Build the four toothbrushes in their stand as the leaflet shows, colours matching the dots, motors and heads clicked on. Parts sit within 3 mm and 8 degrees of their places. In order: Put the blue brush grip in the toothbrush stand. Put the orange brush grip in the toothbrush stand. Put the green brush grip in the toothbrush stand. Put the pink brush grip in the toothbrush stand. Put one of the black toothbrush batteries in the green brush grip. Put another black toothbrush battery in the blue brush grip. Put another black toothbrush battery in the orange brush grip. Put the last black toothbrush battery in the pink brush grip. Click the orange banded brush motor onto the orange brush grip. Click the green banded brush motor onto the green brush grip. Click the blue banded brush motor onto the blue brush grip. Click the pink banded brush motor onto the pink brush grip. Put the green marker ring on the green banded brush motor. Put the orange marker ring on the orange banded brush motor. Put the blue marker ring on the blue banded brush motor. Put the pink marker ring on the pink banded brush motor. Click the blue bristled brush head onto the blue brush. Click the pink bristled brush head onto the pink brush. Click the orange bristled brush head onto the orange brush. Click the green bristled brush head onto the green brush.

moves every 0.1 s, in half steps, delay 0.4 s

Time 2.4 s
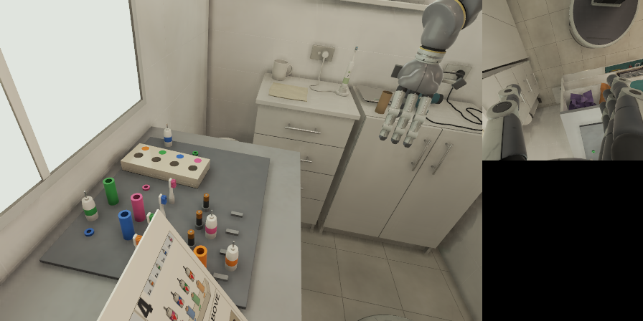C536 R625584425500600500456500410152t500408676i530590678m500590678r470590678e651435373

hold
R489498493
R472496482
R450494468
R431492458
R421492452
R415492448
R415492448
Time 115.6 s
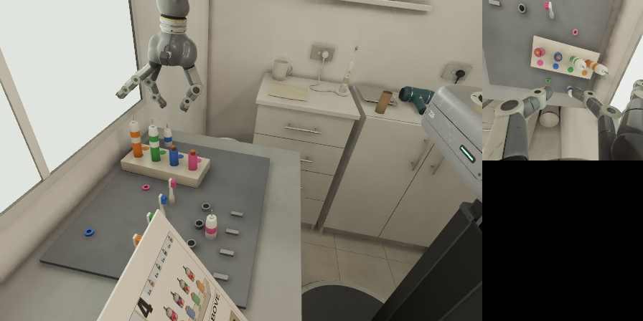C536 R466581420495600500401495509034t500470676i530624657m500528678r470625657e540458376

R495520522501536502500
R493522523501536502500
R490522526500536500500
R487524525500536500500
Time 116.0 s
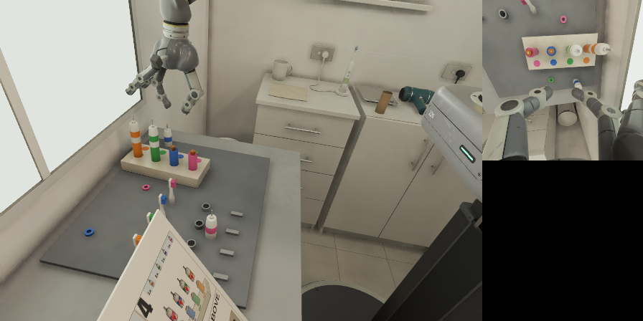C536 R467585426496600502409495541035t500470676i530625657m500528678r470624657e537464376

R483526525500536500500
R480526524501536502500
R479526527503536501500
R477528528501536502500
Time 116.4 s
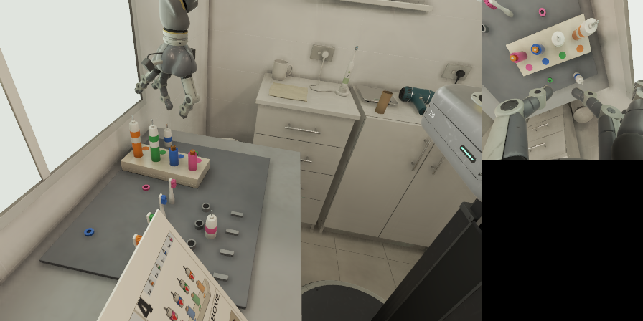C536 R465589431496600503422495562035t500470676i530625657m500528678r470624657e534469376

R475528527500536500500
R476528524500532500500
R480524518501524502500
R486520513501516502500
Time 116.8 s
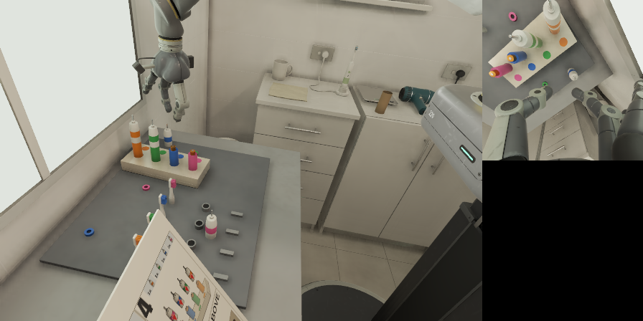C536 R461596437497600504445495583035t500470676i530625657m500528678r470624657e529482379

R492514506
R498512501
R500506500501500502500
hold
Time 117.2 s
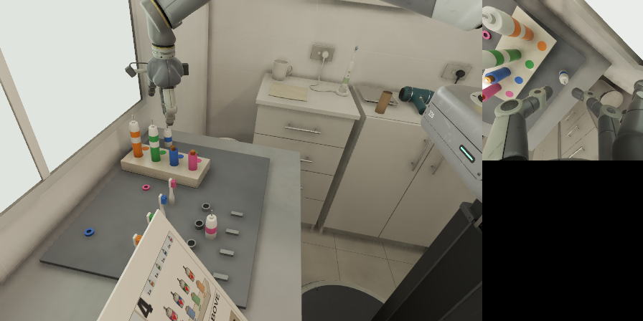C536 R456602442498600505465495594035t500470676i530625657m500528678r470624657e528495382

hold
hold
R500510500
R498520501
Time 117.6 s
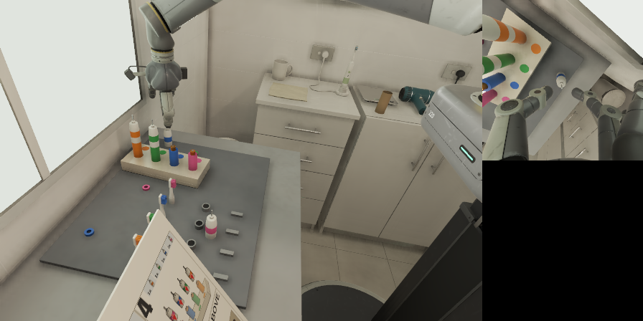C536 R455604443498600505467495594035t500470676i530625657m500528678r470624657e528496382

R498532501
R500536500
R500536500
R500530500
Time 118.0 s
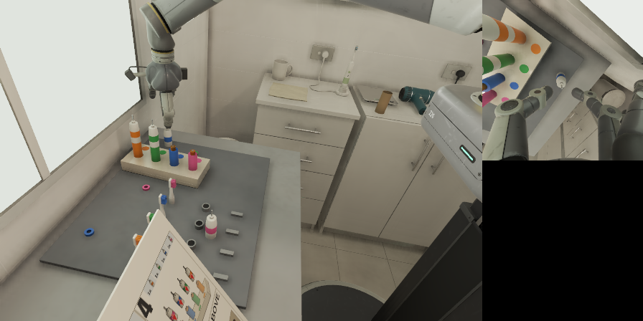C536 R455605443498600505467495594035t500470676i530625657m500528678r470624657e527498383

R501524502
R501516502
hold
hold
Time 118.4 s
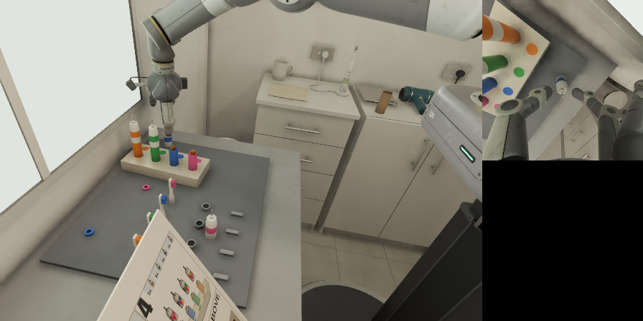C536 R455613443498600505467495594035t500470676i530625657m500528678r470624657e527504384

hold
Rt500504500m500496500
hold
R500500500t500504500m500496500
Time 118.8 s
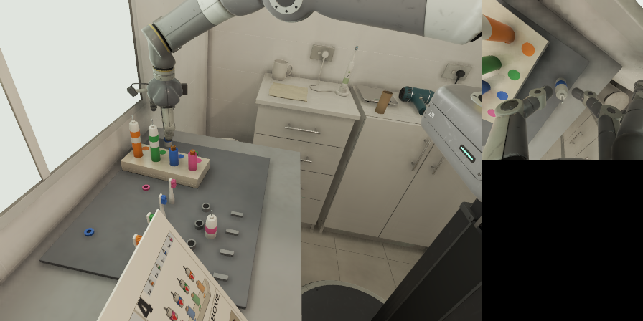C536 R455616443498600505467495594035t500470676i530625657m500528678r470624657e527505384

Rt500504500m500496500
Rt500504500m500496500
Rt500504500m500496500
Rt500504500m500496500
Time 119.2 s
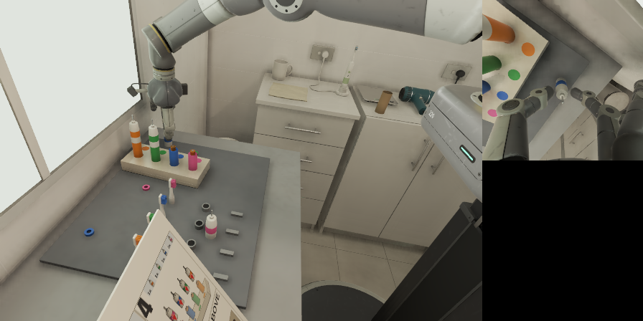C536 R455616443498600505467495594027t500473676i530625657m500524678r470624657e527505384

Rt500504500m500496500
Rt500499500m500499500
Rt500506498i500497503m500489496r500498501
Rt500513495i500493506m500479491r500495504
Rt500519492m500472487r500492507
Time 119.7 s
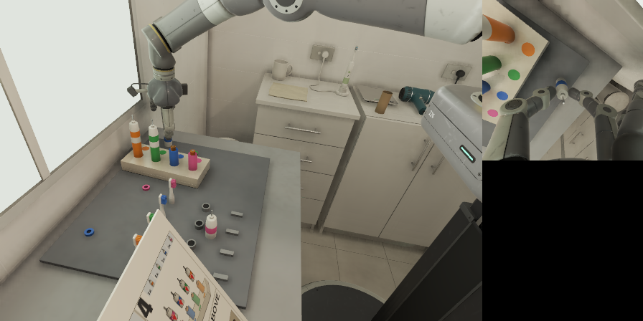C536 R455616443498600505467495594020t500477676i530625657m500520678r470624657e527505384

R499490498i500492506m500474488r500492506
R501472497t500519493i500492506m500474488r500492506
R506452484500504500500t500518493i500492506r500491507
R514438463500510500500i500492505r500496503
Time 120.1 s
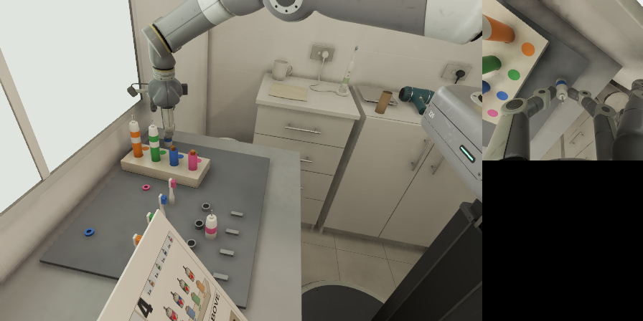C536 R455616443498600505467495594016t500478675i530619661m500517677r470620661e527505384

R519434441500516500500i500492505
R525434425501520497500i500492505
R529440414501524497500i500492505r500499500
R530444412499524498500i500492505
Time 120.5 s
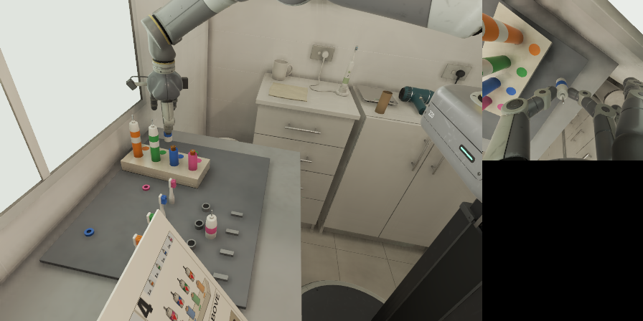C536 R457607439498600505470495595015t500479675i530611668m500517677r470609670e527493380

R532450415499524498500
R530456421499522498500i500497501r500496502
R521470435499518498500r500493504e511462442
R513488457498512496500
